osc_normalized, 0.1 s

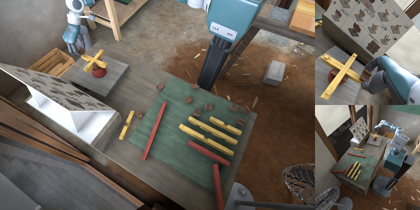R 550 -577 1034, 0 0 -100, 98 18 0, 29, tips 15 23 124, 24 68 126, 7 68 125, -10 42 56, -22 41 51. Base. Camera 862 174 1707, -38 -28 -88, -59 81 0

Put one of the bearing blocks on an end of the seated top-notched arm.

[-0.004, 0.001, -0.016, 0.006, -0.003, 0.014, 0.69, 0.000, 0.000, 0.000, 0.000, 0.000, 0.000, 0.000, 0.000, 0.000, 0.000, 0.000, 0.000, 0.000, 0.000, 0.000, 0.000, 0.000, 0.000]
